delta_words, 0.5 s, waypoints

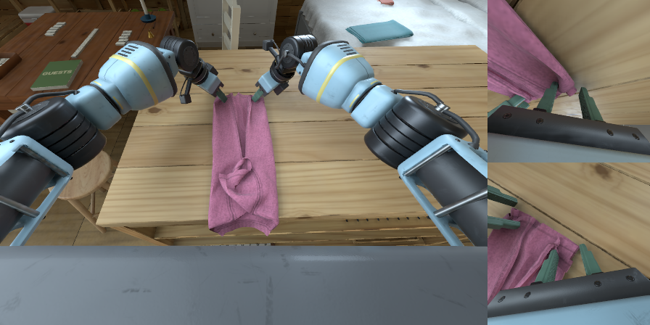R 58 423 546, -37 87 33, 68 1 74, 42. L -88 424 545, 34 87 36, -73 0 68, 41. Base. Head 0 58. Camera 1264, 0 85 53, 100 0 0

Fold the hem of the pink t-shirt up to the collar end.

R left 6 down 3 near 5 tipaway 0 close 19 L right 6 down 4 near 5 tipaway 0 close 19 B500500500
